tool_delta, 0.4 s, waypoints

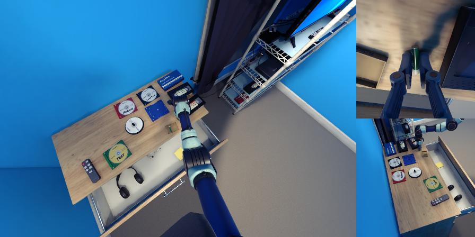R 13 782 306, 0 100 0, 66 0 75, 9. Base. Camera 1598, 0 93 36, 100 0 0

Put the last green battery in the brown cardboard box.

R500499495500500500491 B500500500
